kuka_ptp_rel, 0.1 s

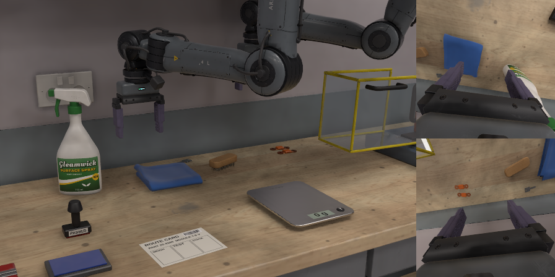R joints 18 -9 -34 84 10 -104 26, 463 22 224, 0 0 -100, 0 100 0, 94. L joints -5 -2 28 104 3 -99 -32, 357 424 163, 0 0 -100, 0 100 0, 94. Torso joints 742. Base. Camera -814 852 510, 85 -45 -29, -47 -88 0

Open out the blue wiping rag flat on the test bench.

R: PTP_REL {A1 -0.41, A2 0.31, A3 -0.25, A4 0.19, A5 0.04, A6 0.77, A7 0.12}
L: PTP_REL {A1 -0.17, A2 0.12, A3 -0.96, A4 -0.29, A5 0.89, A6 0.36, A7 1.83}
